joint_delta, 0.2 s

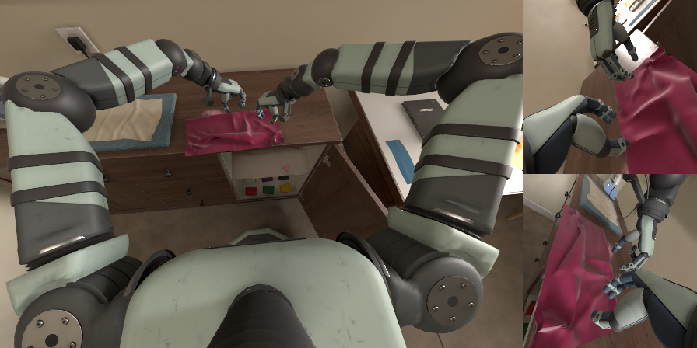R joints 119 29 54 99 30 -8 -65, 544 -66 860, 0 -1 -100, 64 77 0, 32, tips 13 17 105, 20 62 105, 5 61 105, -8 34 56. L joints 110 19 59 70 32 -29 -86, 606 45 862, 0 0 -100, -42 91 0, 37, tips 13 -15 105, 20 -64 106, 5 -64 105, -9 -34 56. Torso joints 617. Camera 116 -6 1327, 42 -4 -91, -9 -100 0

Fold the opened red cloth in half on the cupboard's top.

R499498500496500500502501t499500500i500500500m500500500r500500500 L501505499503500501500499t500499500i500501500m500500500r500500500
